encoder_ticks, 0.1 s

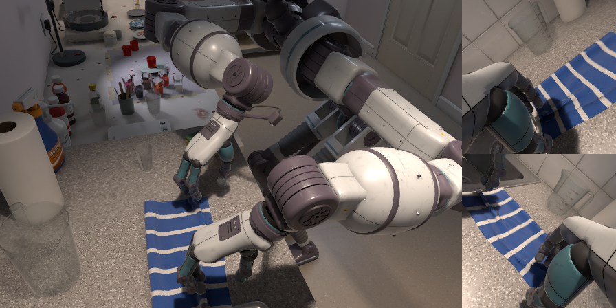R joints 137 -22 -86 87 -117 91 -90, 512 487 211, 1 1 -100, 95 32 1, 50, tips 22 24 153, 30 93 155, 6 94 154. L joints -29 76 84 98 97 -72 -16, 548 728 214, 1 0 -100, -99 17 -1, 51, tips 21 -22 153, 30 -94 155, 6 -94 154. Torso joints 285. Camera 650 1127 832, -22 -75 -63, -96 28 1
3612,1798,1074,3035,719,3081,1026,50,22,24,153,30,93,155,6,94,154,1714,2909,3006,3163,3147,1223,1866,51,21,-22,153,30,-94,155,6,-94,154,285

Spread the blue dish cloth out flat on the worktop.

3644,1795,1048,3020,744,3069,1078,31,22,35,153,30,82,155,6,83,154,1713,2922,3000,3154,3146,1233,1869,32,21,-34,153,30,-83,155,6,-83,154,283
